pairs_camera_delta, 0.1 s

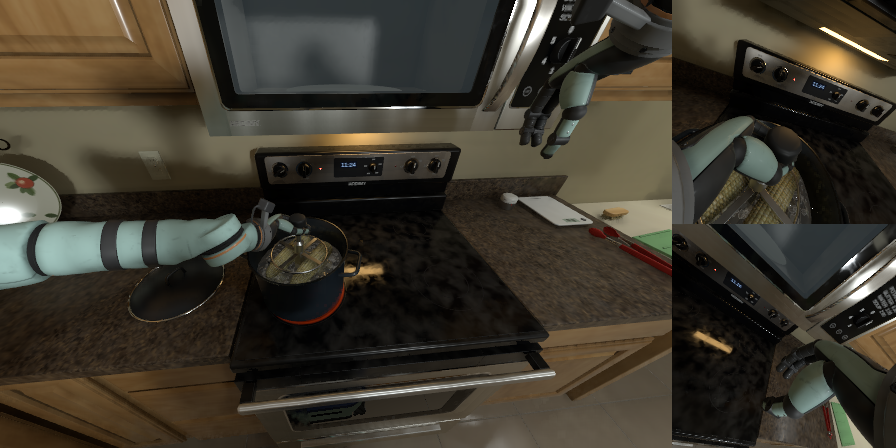R 269 -107 295, -1 80 59, 26 -57 78, 36, tips 13 15 105, 20 63 105, 5 64 105. L -70 14 534, 86 22 47, 36 40 -84, 0, tips 11 -37 101, 18 -41 102, 5 -39 103. Base. Camera 1453, 1 -81 -59

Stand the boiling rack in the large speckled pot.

R: position x=+0 y=+0 z=-1 grip=+1 thumb thumb_x=+0 thumb_y=+0 thumb_z=+0 middle middle_x=+0 middle_y=+0 middle_z=+0 | L: position x=+0 y=+0 z=-1 rotation rx=+0.0 ry=-0.1 rz=+0.2 thumb thumb_x=+2 thumb_y=-22 thumb_z=-12 index index_x=-2 index_y=+11 index_z=-6 middle middle_x=-1 middle_y=+12 middle_z=-9 | base forward=+0 left=+0 turn_left=+0.0
